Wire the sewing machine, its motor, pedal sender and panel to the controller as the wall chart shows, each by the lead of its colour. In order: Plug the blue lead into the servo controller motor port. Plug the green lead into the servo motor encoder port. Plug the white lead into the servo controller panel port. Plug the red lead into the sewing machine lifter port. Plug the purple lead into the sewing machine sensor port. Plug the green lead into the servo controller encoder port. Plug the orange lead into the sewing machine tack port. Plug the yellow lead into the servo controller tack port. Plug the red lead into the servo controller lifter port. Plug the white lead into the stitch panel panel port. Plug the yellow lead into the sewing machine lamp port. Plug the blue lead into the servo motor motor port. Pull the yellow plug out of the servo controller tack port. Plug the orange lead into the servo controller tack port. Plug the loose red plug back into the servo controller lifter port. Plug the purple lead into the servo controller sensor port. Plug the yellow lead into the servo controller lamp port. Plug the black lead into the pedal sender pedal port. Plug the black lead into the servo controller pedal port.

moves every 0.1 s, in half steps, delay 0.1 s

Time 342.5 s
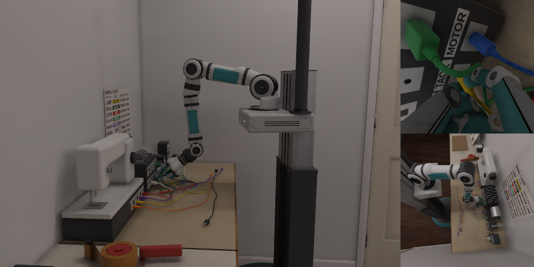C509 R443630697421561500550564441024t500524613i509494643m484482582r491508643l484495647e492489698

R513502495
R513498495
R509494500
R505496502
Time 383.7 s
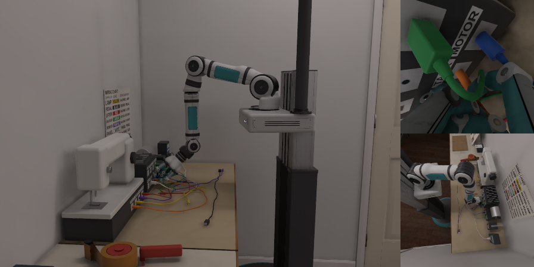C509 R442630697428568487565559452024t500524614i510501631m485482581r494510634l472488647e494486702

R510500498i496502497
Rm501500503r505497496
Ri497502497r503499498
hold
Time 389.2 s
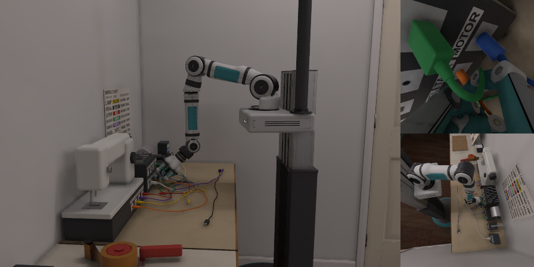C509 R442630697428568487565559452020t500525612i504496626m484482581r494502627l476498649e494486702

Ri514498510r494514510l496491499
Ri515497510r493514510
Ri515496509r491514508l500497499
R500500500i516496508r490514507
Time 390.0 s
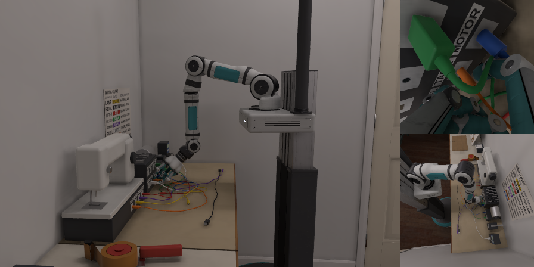C509 R442630696428568488565559452040t500525613i525492642m484482582r479529645l473492646e494486701

Ri518494505
Ri518494504r500501500
Ri518493504
R499498506i518493504
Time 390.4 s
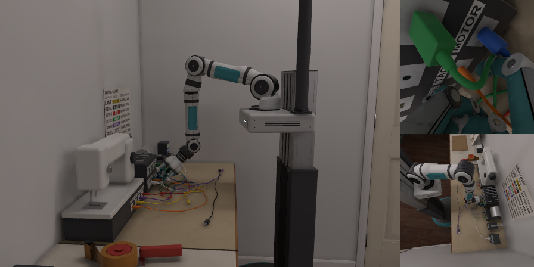C509 R442630696428568488565559452042t500525613i528491645m484482581r478531646l473491646e494486701

R513490506
R529480504i518492504
R543468497500508500500i518493503
R552460486501518498500i517496501
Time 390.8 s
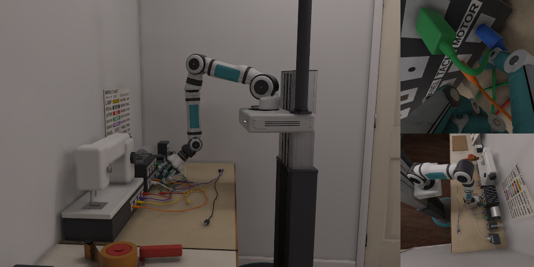C509 R447626696428569490563559450042t500524614i543484649m484481581r478531647l473491646e496482701

R552456468500528496500i500502499
R545460452500532496500i491504498
R535468441500534496500i488504498
R526476437500536496500i492503499
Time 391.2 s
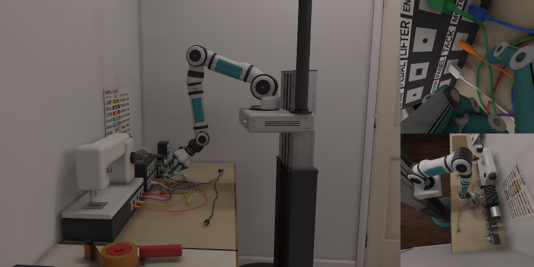C509 R457618687430571505553557437042t500524613i541487647m485482581r477531647l473491646e495472686

R515490432500536496500
R505504430500534496500
R498520436500532496500
R492532444498528495500
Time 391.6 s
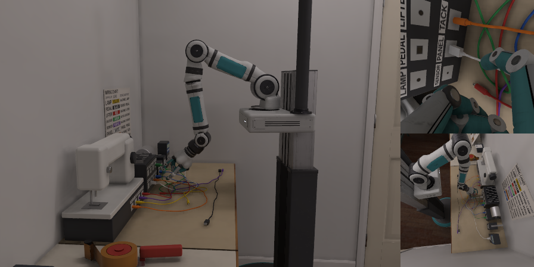C509 R458619674435573522537555426042t500524614i537488647m484482581r477531647l473491646e493472660

R490542458499522497500
R491544476498514499500
R495538491
R498526499500502500500
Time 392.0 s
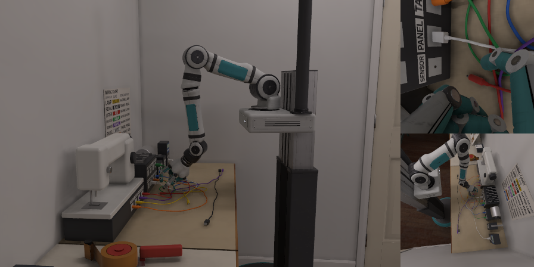C509 R456628667439574528529554421042t500524613i537488647m485482581r477531647l473491646e491480649

R502514501
hold
hold
hold
R488496492490494502500
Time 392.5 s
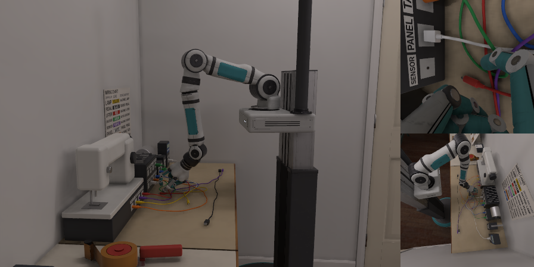C509 R456630667439574529529554421042t500524614i537488647m484482581r477531647l473491646e491482649

R475496482481490507500
R470496478478488510500
R474498480479488508500
R483502488487492505500
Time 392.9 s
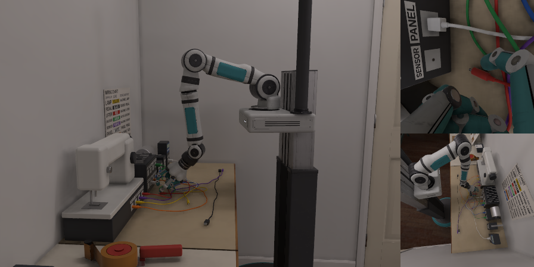C509 R451630663434574515532546417042t500524613i537488647m485482582r477531647l473491646e490482654

R495508498
R499512502
R501512503
R501512503
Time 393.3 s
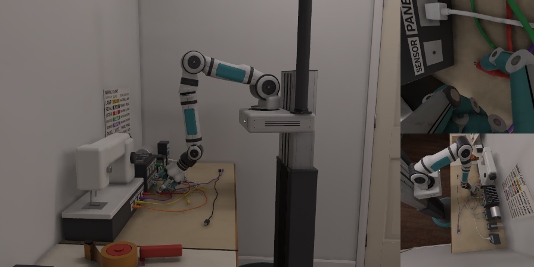C509 R449632662433573511534543416042t500524614i537488647m485482581r477531647l473491646e489485655

R502512501
R501506494
R498502484
R498500479
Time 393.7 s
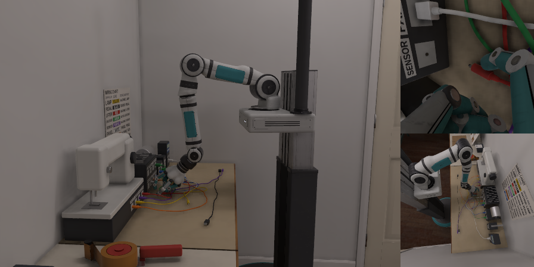C509 R449634661433573511534543416042t500524613i537488647m485482582r477531647l473491646e489486653

R499500478
R500498480
R499494482
R499480493i499501499
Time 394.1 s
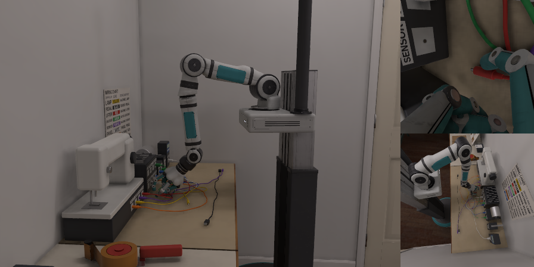C509 R448634656433573511534544417042t500524614i537488647m485482581r477531647l473491646e490486649

R503468503500498500500i499500500
R508474510505488498500
R514488513512476499500
R517498512514472498500
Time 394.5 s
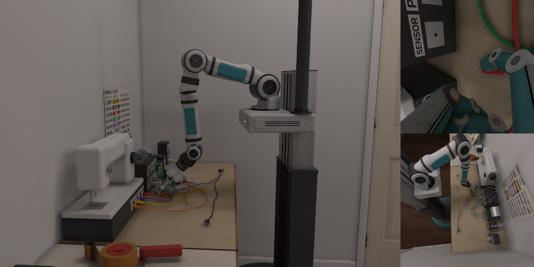C509 R449630656433574509539545420042t500524614i537488647m485482581r478531647l473491646e490482651

R519500511514470498500
R519498511514470498500
R517496510514472498500
R510498507509482500500
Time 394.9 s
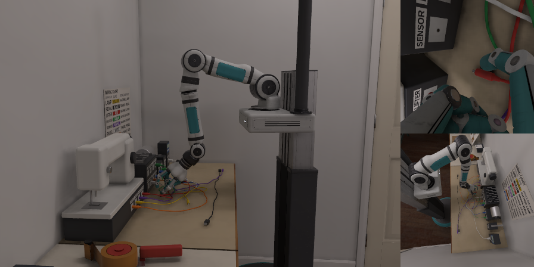C509 R453630658433574503556553436042t500524613i536488647m485482582r478531647l473491646e490481656

hold
hold
hold
hold
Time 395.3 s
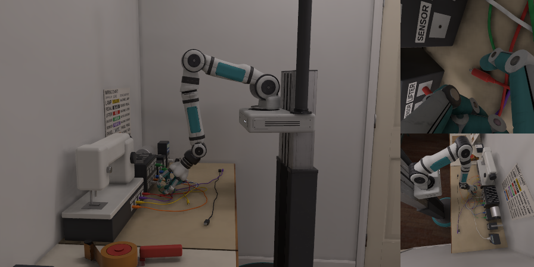C509 R453630658433574501559554440041t500524613i536488647m485482582r478531647l473491646e489482657

hold
R503498503
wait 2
R501498503
hold
R501498503500498500500m501500502
R505498504500488500500
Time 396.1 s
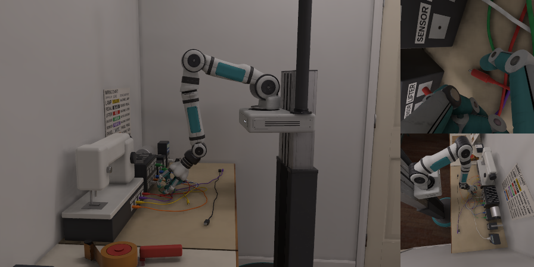C509 R454630659433574501559554440042t500524614i536488647m485482581r478531647l473491646e489482658

R506498507500474500500m501500502
R507498510500468500500m500500502
R506498511500468500500
R507498510500468500500
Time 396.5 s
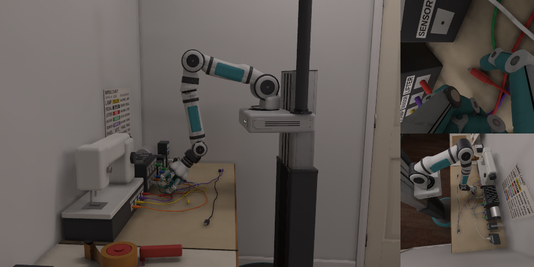C509 R454630660434574489569554452042t500525612i536488647m484482580r478531647l473491646e489481668

R506498507498470499500
R504498506498480499500
hold
Rm500500502
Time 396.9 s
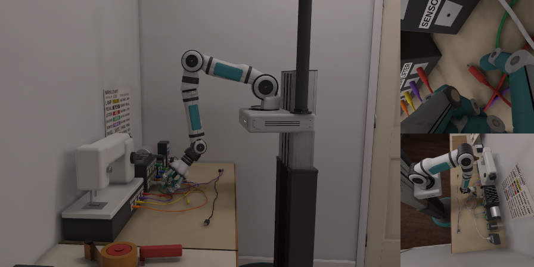C509 R455630661437575478576554465042t500525612i536488647m484482579r478531647l473491646e489481675

hold
Rm500500502
hold
hold
R501500498
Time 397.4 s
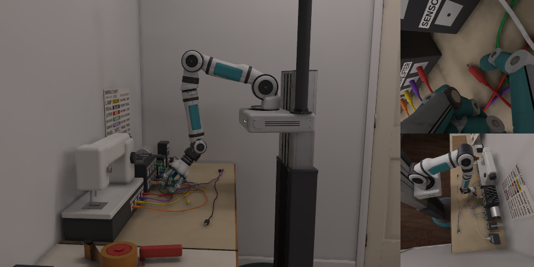C509 R455630661437575478576554465042t500525611i536488647m484482579r478531647l473491646e489481675

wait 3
Rr500499500
hold
Ri498501499m500500501r501498499
hold
Rm500500502
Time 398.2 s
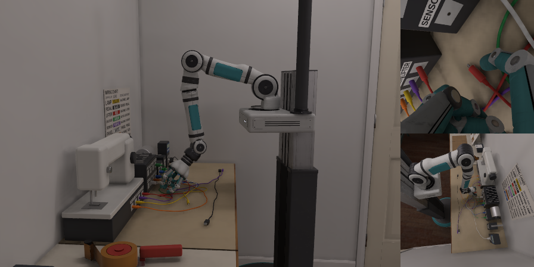C509 R455630660437575478576554464041t500526611i534489646m484482578r479529645l473491646e489481675

Ri498501499r501499499
Rr501499499
Rr501499499
Ri498500499r501499499
Rm500500502
Rr501499500
Ri498501500m500500502r501499500
R502502501i490504496m502500509r506492496
R504520502m502500509r506492496
R504538502i490503496m502500509r506492496
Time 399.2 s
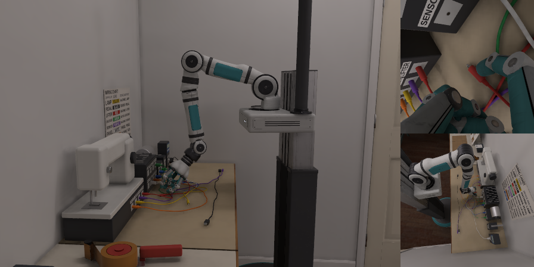C509 R455630660437575478576554464037t500526611i527491643m484482579r483524643l473491646e489482675

R501538503i491503495m503500509r506492495
R501526503i491503495m503500509r506492495
R501516503i491503494r505492494
R504512502i491503494r505493494
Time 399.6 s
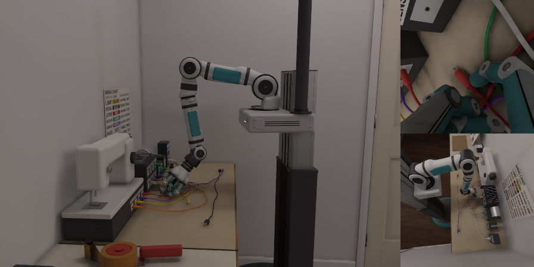C509 R455638660437575478576554464028t500525612i515495637m484482579r490513636l473491646e487490675

R502510501i492503494r506493494
R500508500i492503494r506494494
R500506500i492503493r507495493
R502506501i493503493m503500509r507495493
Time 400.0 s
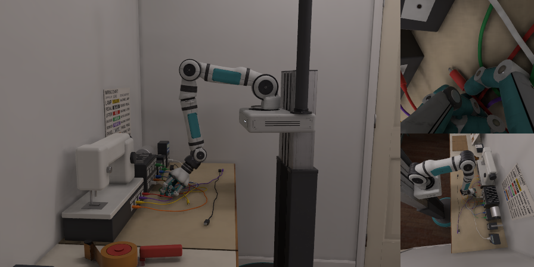C509 R455640660437575478576554464024t500525612i508496631m484482580r492507631l473491646e486491675

Ri493504493r508496493
Ri494506493r510497493
Ri494506494
R502500501
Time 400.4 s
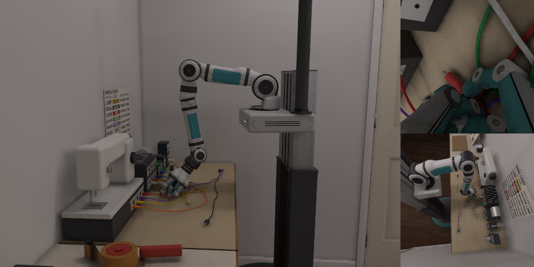C509 R455640660437575478576554464024t500525612i507496630m484481580r492506630l473491646e486492675

R502496501
R502492501
R502486501
R502480501
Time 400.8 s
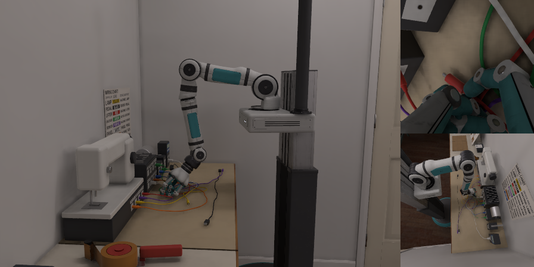C509 R455639660437575478577554464023t500525612i508497630m484481580r494508630l473491646e487490675

R502474501
R502474501
R502482501
R501492503
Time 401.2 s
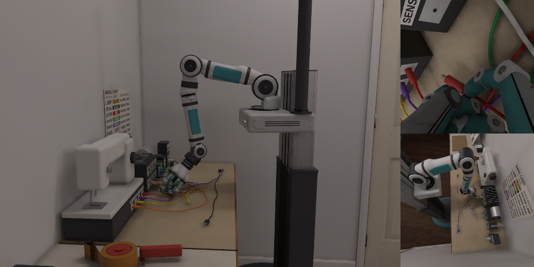C509 R455634660437575478576554464023t500525612i508497630m484481580r494508630l473491646e488486675

hold
hold
R504484502m503502513
R505470504500502500500
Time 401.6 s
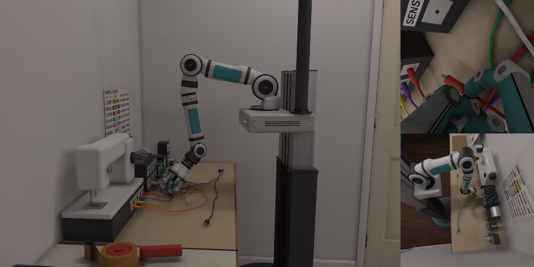C509 R455633661437575478576554464023t500525613i508497630m484481580r494508630l473491646e488485675

R508454510502508496500
R511446518502514495500
R514440533503520493500
R517444545503524488500
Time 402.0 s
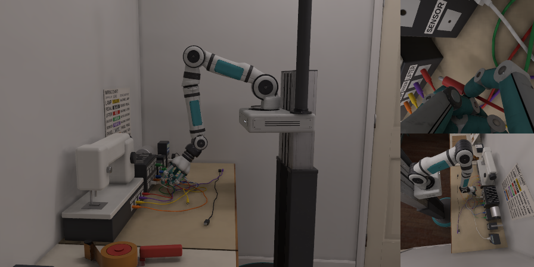C509 R457624663438577483575552460023t500525612i508497630m484481581r495508630l473491646e491476675

R518450557502526486500
R517458565502526486500
R513466569501528487500
R507472571501528487500
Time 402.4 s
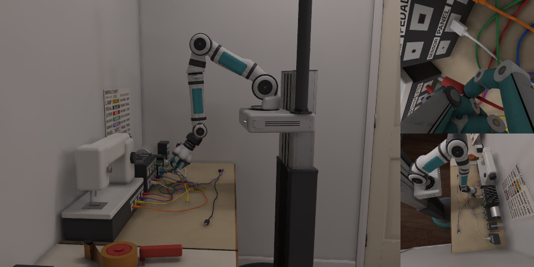C509 R461614678444583497570545445023t500525613i508497630m484481580r495508630l473491646e501460679

R499480574501526487500
R489488574501522487500
R476498564500518489500
R465506548501514494500
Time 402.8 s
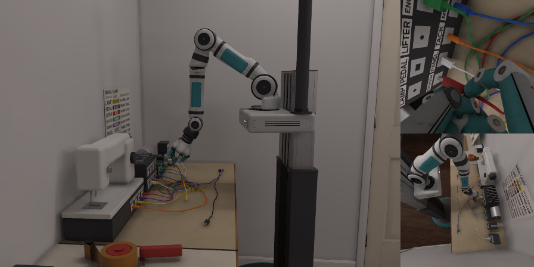C509 R459611693452588506564539434023t500525613i508497630m484481581r495508630l473491646e505456685

R463512529502508496500
R464512517
R472510509
R482508505
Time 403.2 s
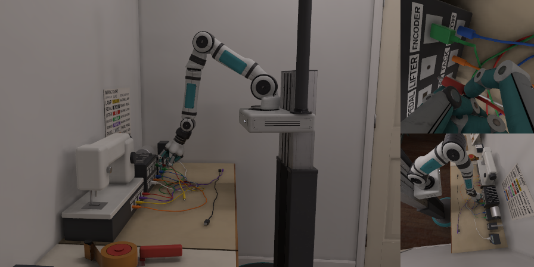C509 R452614697454588508562538432023t500525613i508497630m484481581r495508630l473491646e503459687

hold
hold
R502498501
hold
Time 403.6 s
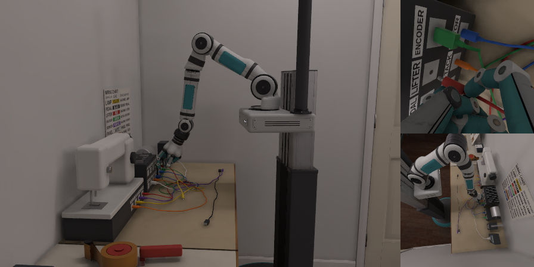C509 R450615698454588508562539432023t500525613i508497630m484482581r495508630l473491646e502460687

R500500500
R495502498499500497500
R489504495499500493500
R486504496500502491500
R486504496500502491500
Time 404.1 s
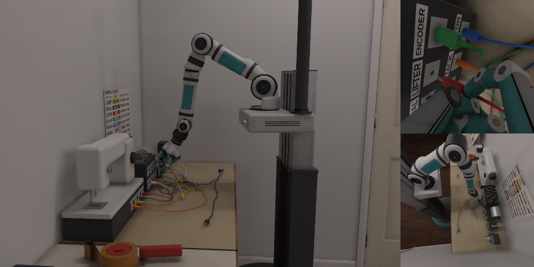C509 R448616697457590508563536431023t500525613i508497630m484481581r495508630l473491646e501461686

R490502498
R490500502
R492498503
R492496503
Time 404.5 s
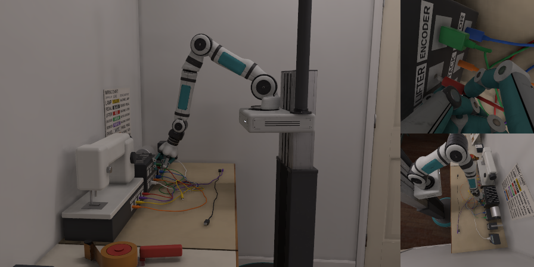C509 R446617697460591508564534431023t500525613i508497630m484482581r495508630l473491646e501462685

R493496501
R491494500l498499501
R488496501l496497502
R486496502l493495503
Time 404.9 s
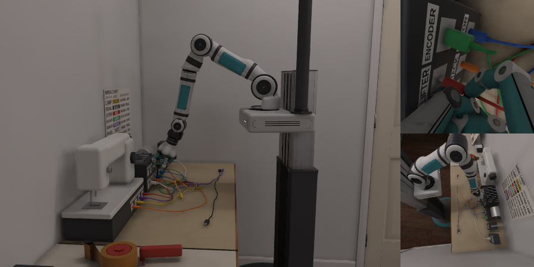C509 R445616697460591508564534431023t500525613i509498630m484482581r495509630l476493645e500462685

R488496503l489493504
Rl486490504
Rl485488504
R488496503
R488496503501500503500
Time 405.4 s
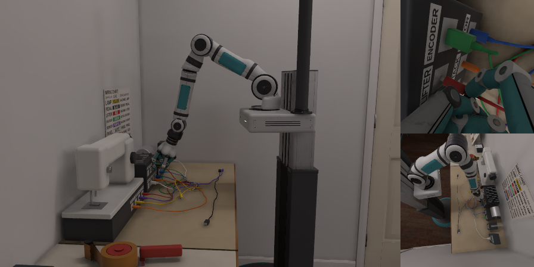C509 R445616697460591507564534431023t500525613i509498630m484482581r495509630l476493646e500462685

R485496504500492511500
R482494505500486520500
R480492504500482524500
R480492504499482526500
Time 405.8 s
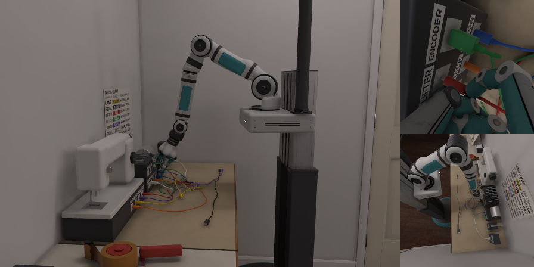C509 R444616697451587504566540436024t500525613i510499631m484482581r496510630l475493647e500464688

R479492502498480528500
R477492503498480528500
R477492503498480528500l502500499
R477492503499482526500l503500498
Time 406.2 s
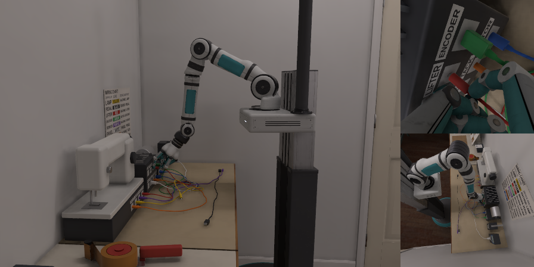C509 R443616697437578495567551446025t500524613i511502630m484482581r496512630l472491647e500468695

R477492503499486522500l503500498
R479494502499490517500l502497499
R480492504500494511500l499498501
R480492504
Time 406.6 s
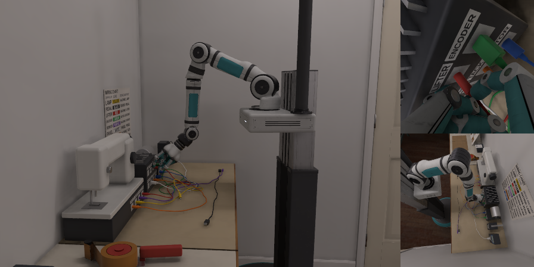C509 R441615697429570489565558451025t500525613i512504629m484482581r495512631l475492645e499471698

R479496502
R480498500l496500502
Rl493499503
R482496501l491499504
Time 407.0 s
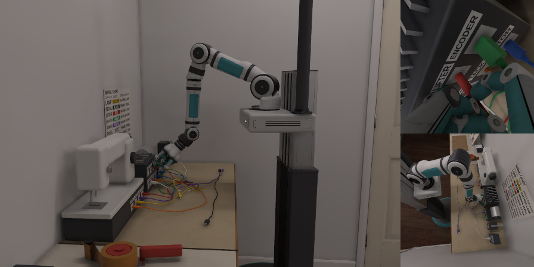C509 R441615697429569489565559452025t500524614i512504629m484481581r495512630l475492646e500471699

R489496500l490497504
R498498499l490494503
R503500499l492492502
R503500499
